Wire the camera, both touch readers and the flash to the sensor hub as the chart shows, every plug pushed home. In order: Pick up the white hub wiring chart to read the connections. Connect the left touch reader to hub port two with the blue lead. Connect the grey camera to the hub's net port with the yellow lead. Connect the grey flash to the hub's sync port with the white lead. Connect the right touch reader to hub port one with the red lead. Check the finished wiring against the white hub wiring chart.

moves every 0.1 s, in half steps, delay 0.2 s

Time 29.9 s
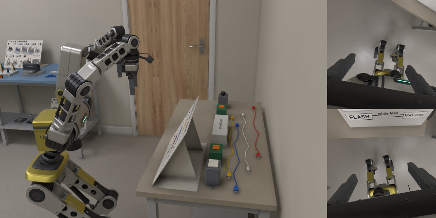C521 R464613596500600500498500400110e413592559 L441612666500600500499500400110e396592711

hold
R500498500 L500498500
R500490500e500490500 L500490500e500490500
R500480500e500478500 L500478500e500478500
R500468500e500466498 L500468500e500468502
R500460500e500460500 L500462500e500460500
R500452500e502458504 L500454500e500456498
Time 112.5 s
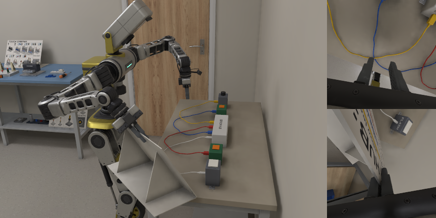C521 R481632519563576482573451548003e384613555 L531663705507600500498500400034e506593772

R512484518502452498500
R511498522500450498500
R512500526500450498500
R516498533502450500500
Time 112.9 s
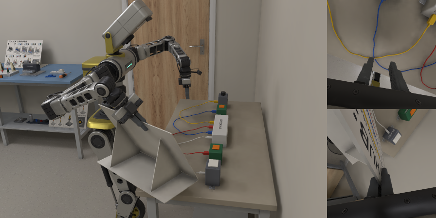C521 R483625522566575502555450567003e389612552 L531663705507600500498500400034e506594772

R517498539502450500500
R520500543500450500500e537488482
R521500547500450500500e541486481
R522498553502450502500
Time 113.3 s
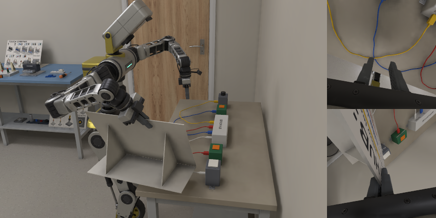C521 R486626529561575526526450583003e395609548 L532663705507600500498500400034e506594772

R523500556502450502500
R526500560500450500500
R528500563500450502500
R531498567500448502500
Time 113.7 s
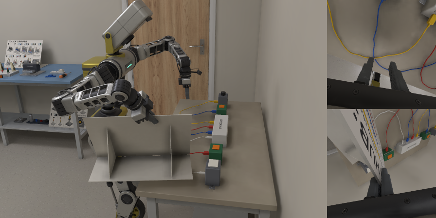C521 R491625540547575547493450586003e405605544 L531663705507600500498500400034e506594772

R534498570500448502500
R539500573500448502500
R542498577500450502500
R542498581500450500500e584466502
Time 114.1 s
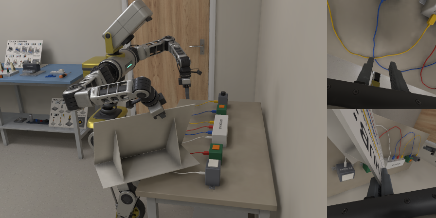C521 R498626555525575561461450577003e419598542 L531663705507600500498500400034e506594772

R541498583500450500500e590464509
R537496584500448500500e596466516
R534496587498448500500
R529496592498450498500
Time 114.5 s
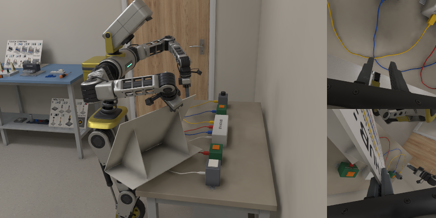C521 R507626572500575566434450556003e438591543 L531664705507600500498500400034e506594772

R522500591498452498500
R515514577500458498500
R511534557500470498500
R506550529500484500500
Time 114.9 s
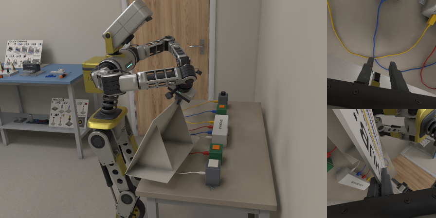C521 R513626592477576561417452529003e455588549 L532663705507600500498500400034e506594772

R502554510e513510505
R500542500
R502524498
R511512495496500499500
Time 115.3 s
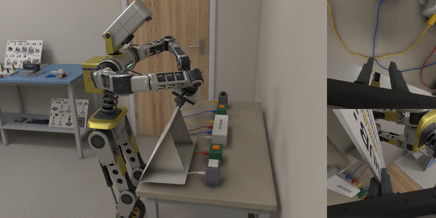C521 R514636597472576559414453519003e459591550 L532663705507600500498500400034e506594772

R521506495497500497500
R527502494497500495500
R531500493496500491500
R533500493495500487500
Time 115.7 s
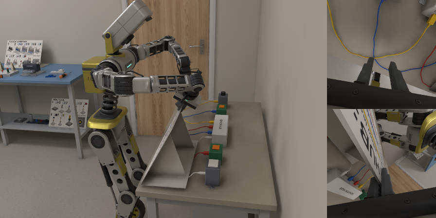C521 R517638597471576558414453520003e462592552 L531663705507600500498500400034e506594772

R531500491495500485500
R523500493
hold
R510500498
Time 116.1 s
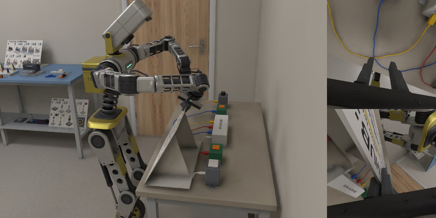C521 R521638596472577558413454520003e465592554 L531663705507600500498500400034e506594772

hold
hold
R508504498497500488540
R508504498497500488540
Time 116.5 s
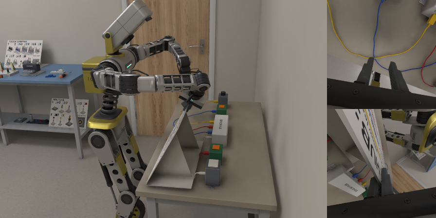C521 R522638596473577557413455520003e465591554 L531663705507600500498500400034e506594772

R503502497498500490538
hold
hold
hold
